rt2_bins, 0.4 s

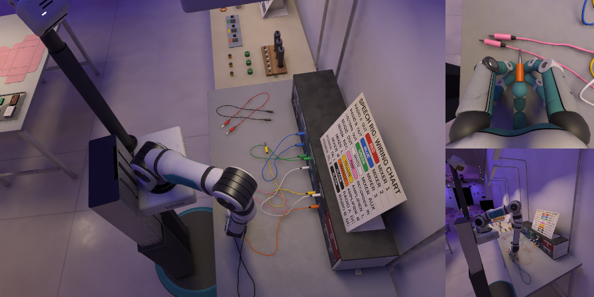R 313 -38 865, 15 66 -74, 44 -71 -55, 26, tips 0 -25 147, 24 -8 147, 11 12 146, 12 -17 93, -15 -7 146. Base. Camera 286 -592 2225, 2 54 -84, 96 -23 -13

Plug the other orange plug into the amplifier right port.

0 128 129 137 128 128 128 204 128 128 128 128 128 128 129 129 128 128 128 128 127 128 129 128 128 128
